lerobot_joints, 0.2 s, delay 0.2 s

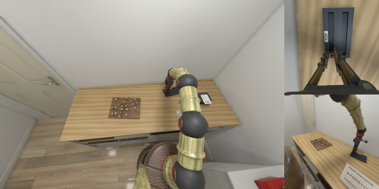R joints -8 57 20 53 0 49 -113, 786 111 894, 0 0 -100, -85 -52 0, 19. Torso joints 355. Base. Camera 50 211 1833, 53 14 -84, 26 -96 0
{"j1.pos": -8.4, "j2.pos": 57.3, "j3.pos": 20.2, "j4.pos": 53.1, "j5.pos": -0.2, "j6.pos": 49.0, "j7.pos": -112.9, "grip.pos": 15, "t1.pos": 355.0, "forward.pos": 0.0, "left.pos": 0.0, "turn_left.pos": 0.0}

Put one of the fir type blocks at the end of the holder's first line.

{"j1.pos": -8.4, "j2.pos": 57.3, "j3.pos": 20.3, "j4.pos": 53.2, "j5.pos": 0.0, "j6.pos": 49.0, "j7.pos": -113.2, "grip.pos": 26, "t1.pos": 355.0, "forward.pos": 0.0, "left.pos": 0.2, "turn_left.pos": 0.0}
